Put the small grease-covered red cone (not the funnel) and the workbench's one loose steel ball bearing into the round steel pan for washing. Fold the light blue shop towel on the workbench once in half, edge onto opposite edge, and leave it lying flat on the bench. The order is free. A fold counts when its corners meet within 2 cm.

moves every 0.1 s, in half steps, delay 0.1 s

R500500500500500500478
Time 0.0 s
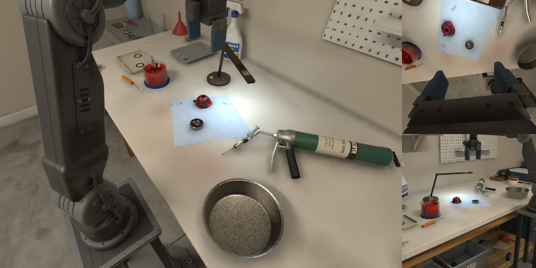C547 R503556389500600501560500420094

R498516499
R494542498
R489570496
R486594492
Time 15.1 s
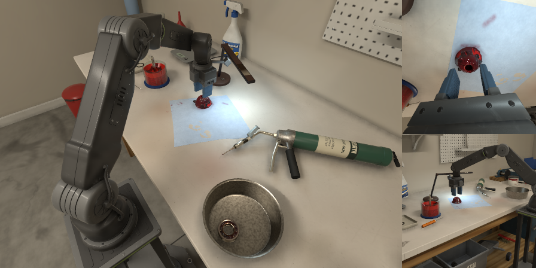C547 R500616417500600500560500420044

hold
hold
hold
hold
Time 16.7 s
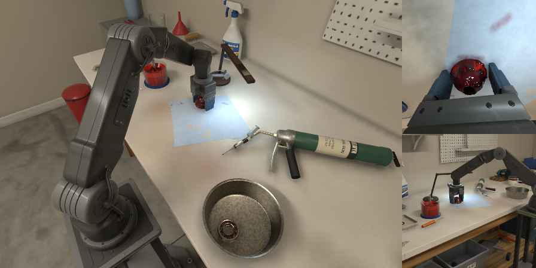C547 R500629417500600500560500420074

hold
R500502500500500500490
R500502500500500500490
R501498498498500499490
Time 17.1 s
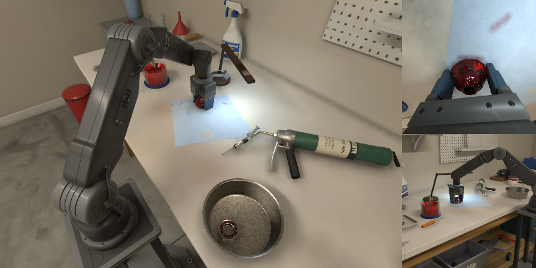C547 R500629417500600500560500420066

R501478498
R501452498500500500500
R502426490
R505418483
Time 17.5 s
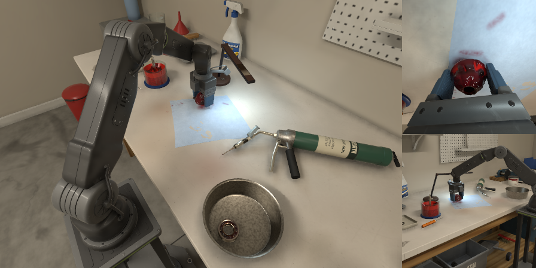C547 R500623416500600500560500420066

R504430478
R504452480
R503476486
hold
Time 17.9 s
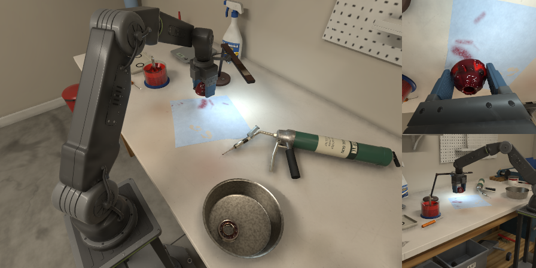C547 R501610412500600500560500420066

hold
hold
R504490478
R510482452
R519474426
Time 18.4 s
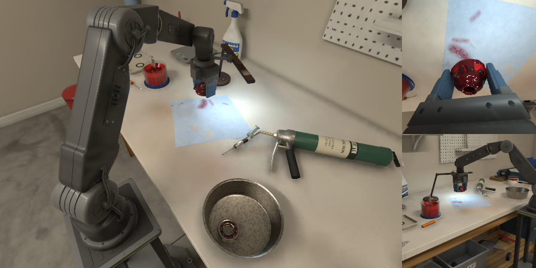C547 R502608408500600500560500420066

R523474408
R528480397
R527488393
R528494391
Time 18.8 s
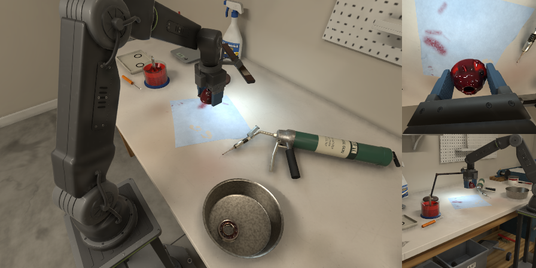C547 R507604389500600500560500420066

R528496391
R528498391
R527500393
R527500393
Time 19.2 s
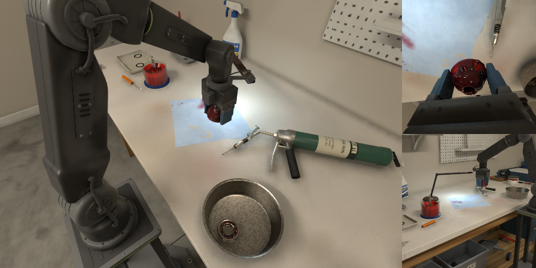C547 R513603366500600500560500420066

R528500391
R528500391
R528500391
R528500391
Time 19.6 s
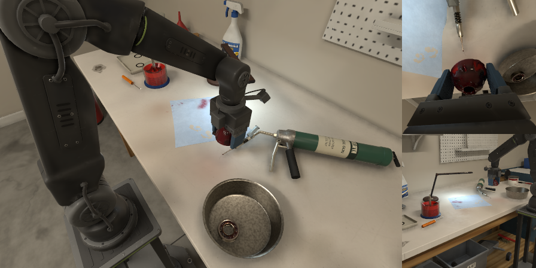C547 R518603343500600500560500420066

R530500391
R530498391
R528500391
R527508393
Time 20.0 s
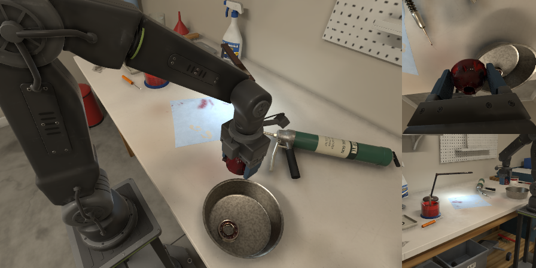C547 R524603320500600500560500420066

R526524401
R520556428
R512586459
R507590483
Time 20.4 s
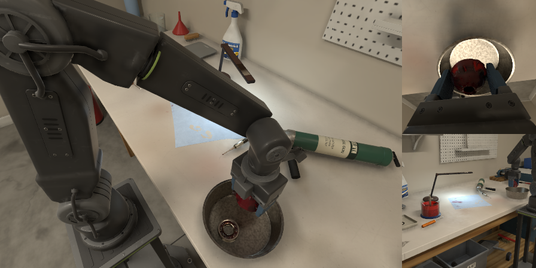C547 R528611302500600500560500420066

R504578495
R503558499
R500544500500500500511
R500524500
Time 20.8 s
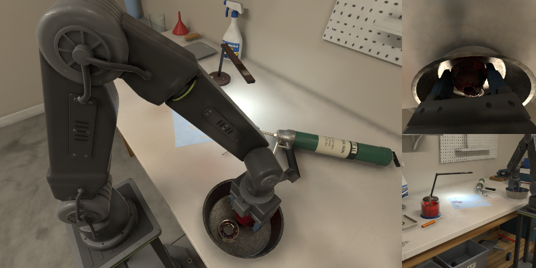C547 R529626301500600499560499420066

hold
hold
hold
hold
R500476500
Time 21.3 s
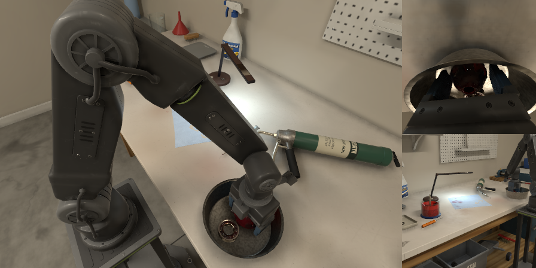C547 R529628301500600500560500420077

R500450500
R500422500
R499408504500500500461
R494410521500494500500
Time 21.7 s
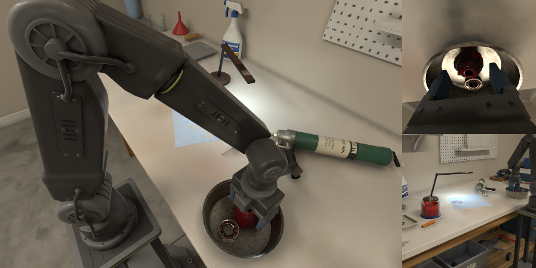C547 R529616301500600500560499420077

R489426545500486500500
R480456572500476500500
R475482591501470503500
R470498602501466503500
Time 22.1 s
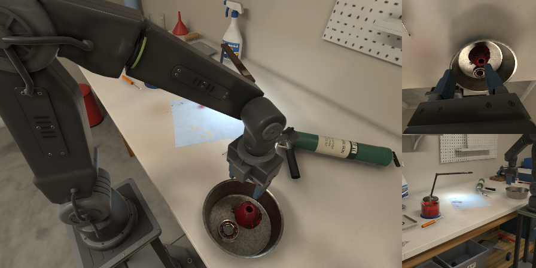C547 R526603312501600500570499428055

R472500605500464500500
R471502607500464500500
R471502607502464501500
R471502607502464501500
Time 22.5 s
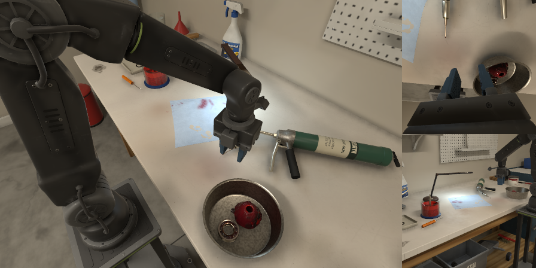C547 R520603334500600499585499448038

R472502605502466501500
R471502607502466501500
R471502607502464501500
R471502607500464500500
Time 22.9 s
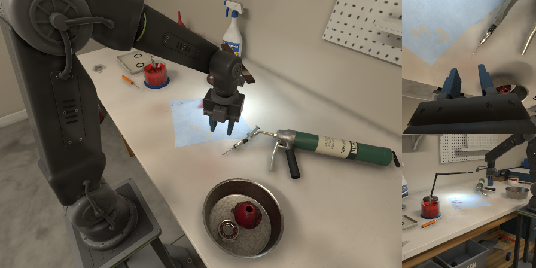C547 R514603356500600500596500471038

R473504606500464500500
R473514606502464501500
R473524601502464501500
R474536593502464501500
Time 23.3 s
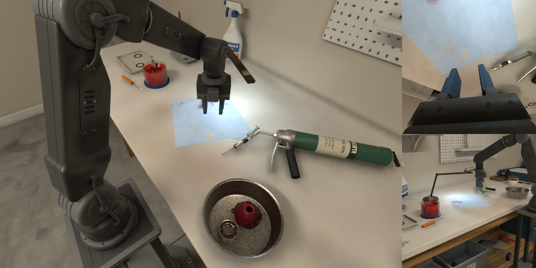C547 R508605378500600499600500497038

R478546584502466501500
R484544562502474501500
R488534541500482500500
R494518521
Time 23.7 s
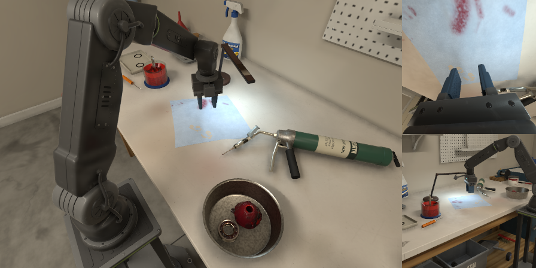C547 R503613394500600500598500519038

hold
hold
hold
R502526501
R502550501
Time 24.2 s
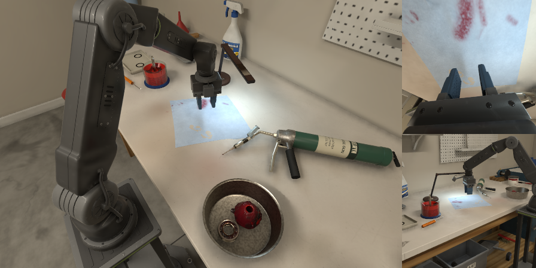C547 R503615396500600500598500521038

R501560498
R501554498
R501546498
R500534500
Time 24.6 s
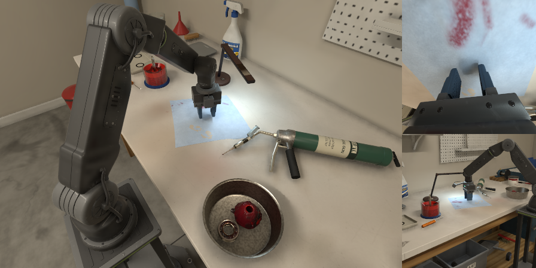C547 R503627395500600499598500521038

R500518500
hold
R500508500500500500490
R500508500500500500490
R500508500500500500490
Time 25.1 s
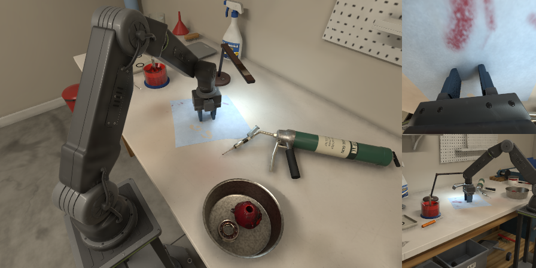C547 R503629396500600500598500521038

R500506500500500500490
R499506497498500499490
R499508497498500499490
R499508497500500500490
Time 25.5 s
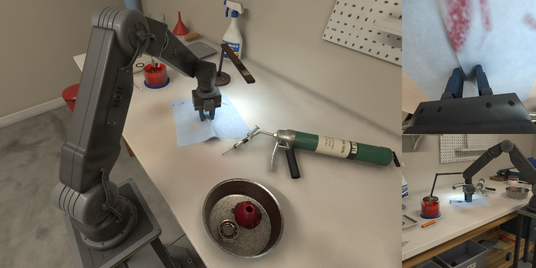C547 R503629396500600500598500521028

hold
R501506498498502499490
R501506498498500499491
R498508499500500500491
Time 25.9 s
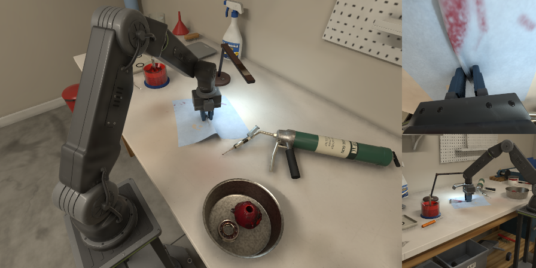C547 R503629396500600500598500520019

R499508497500500500491
R499506497497500501495
R501508498497500501495
hold
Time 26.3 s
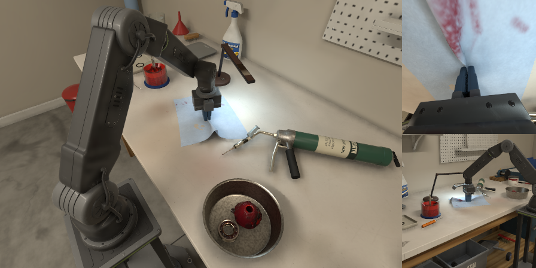C547 R503629396500600500598500521002

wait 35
R498504499
R500486500
R500462500501500498500
R504430501503496493500
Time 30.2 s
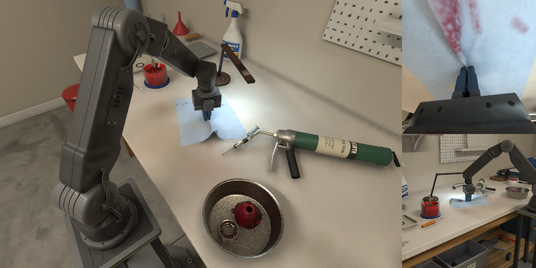C547 R503629396500600500598500521002

R505414504503494488500
R510412508503492486500
R515418512504492484500
R520432514506488479500
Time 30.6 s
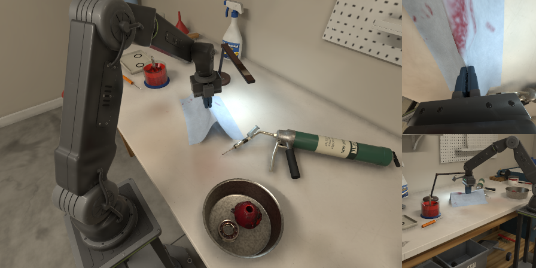C547 R504612396507600502597493524002

R523448518508484473500
R526460521509484471500
R524468520508486475500
R515482512504492484500
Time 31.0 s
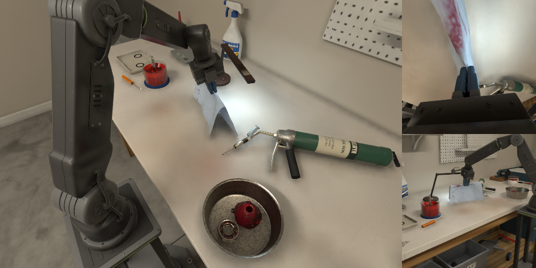C547 R509600400524597509591475533002

R507492505
R502498501
hold
hold
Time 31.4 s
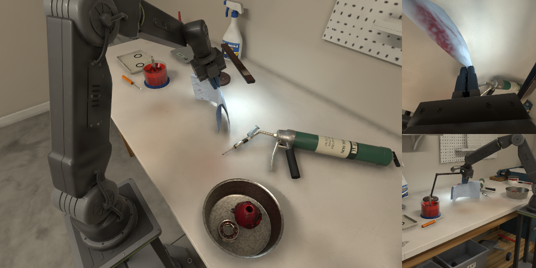C547 R511598402530595511588468535002

hold
hold
hold
hold
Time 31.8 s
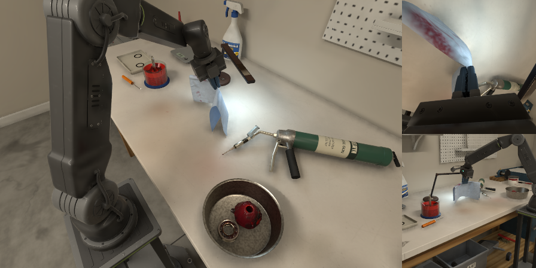C547 R511598402530595511588468535002

hold
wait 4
R482502491
R464504483
R450504480501500498500
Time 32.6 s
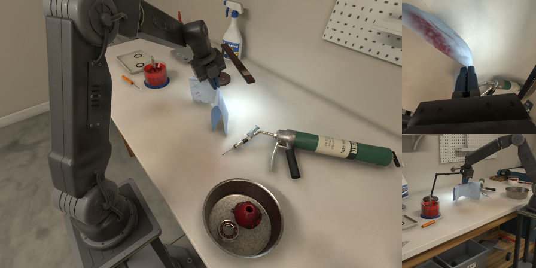C547 R510598401530595511588468535002

R448506479
R453506482501500498500
R463504485501500496500
R478502491
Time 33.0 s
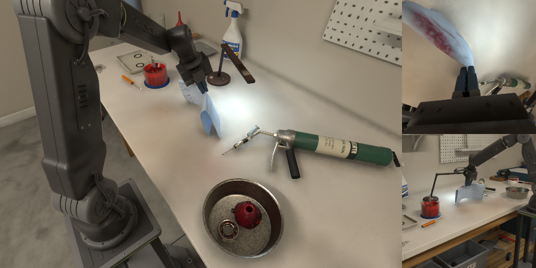C547 R500599397531594512587467535002

hold
hold
hold
hold
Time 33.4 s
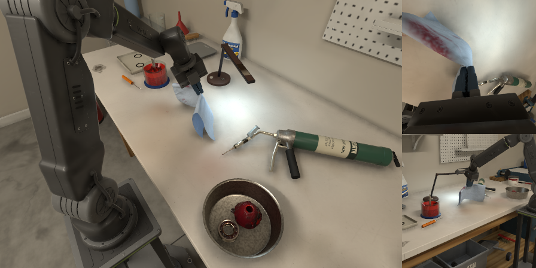C547 R497599396532594513587465535002

hold
hold
hold
hold
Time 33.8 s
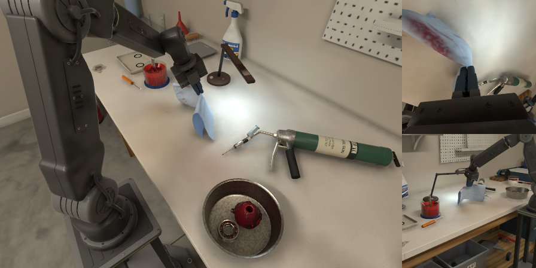C547 R497599396532594512587465535002

hold
R520494508499500502500
R545488518
R567490526499500502500
R574496531499500502500
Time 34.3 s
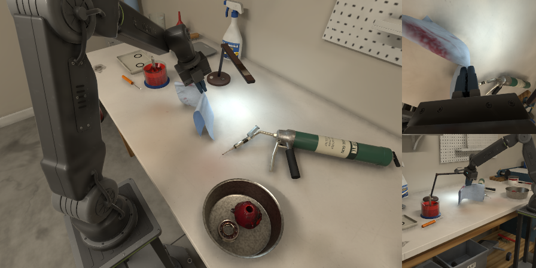C547 R501598397532594512587466535002

R567498526
R547500518
R509504504
R474510490501500496500
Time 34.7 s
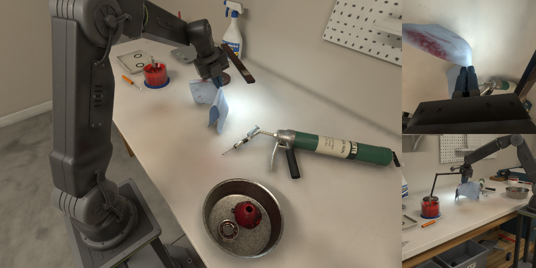C547 R515597403531594512588467535002

R453512482506500491500
R450516480505500487500
R452520481506500485500
R453522482507500483500
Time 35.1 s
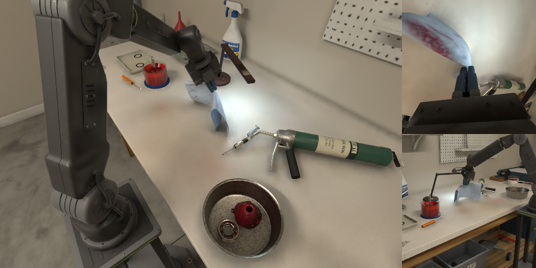C547 R507600400536592514586462534002

R456524481507500481500
R455524482508500480500
R457526483509500478500
R459528484510500476500
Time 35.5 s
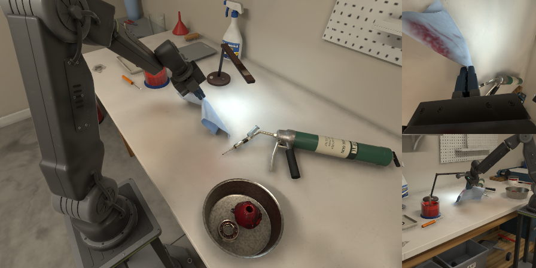C547 R498605396548586518580449532002

R459530484512500475500
R459530484513500473500
R459530484513500473500
R459530484513500473500
